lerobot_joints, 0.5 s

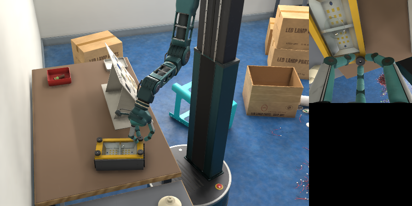R joints -27 8 85 -9 -54 -167, 458 181 97, 0 0 -100, -96 -28 0, 30, tips 0 -24 152, 19 11 153, -21 12 152. Torso joints 844. Base. Camera 1058 1179 1117, -45 -67 -58, -83 56 0
{"j1.pos": -27.4, "j2.pos": 8.4, "j3.pos": 85.2, "j4.pos": -8.5, "j5.pos": -54.3, "j6.pos": -166.6, "grip.pos": 20, "thumb_x.pos": 0.0, "thumb_y.pos": -24.0, "thumb_z.pos": 152.1, "index_x.pos": 19.5, "index_y.pos": 11.2, "index_z.pos": 152.7, "middle_x.pos": -20.6, "middle_y.pos": 11.9, "middle_z.pos": 152.3, "t1.pos": 844.3, "forward.pos": 0.0, "left.pos": 0.0, "turn_left.pos": 0.0}

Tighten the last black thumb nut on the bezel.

{"j1.pos": -27.6, "j2.pos": 8.5, "j3.pos": 85.1, "j4.pos": -9.5, "j5.pos": -54.3, "j6.pos": -165.1, "grip.pos": 5, "thumb_x.pos": 0.0, "thumb_y.pos": -17.3, "thumb_z.pos": 152.1, "index_x.pos": 14.1, "index_y.pos": 8.1, "index_z.pos": 151.5, "middle_x.pos": -14.3, "middle_y.pos": 8.6, "middle_z.pos": 152.4, "t1.pos": 844.2, "forward.pos": -0.1, "left.pos": 0.0, "turn_left.pos": 0.0}
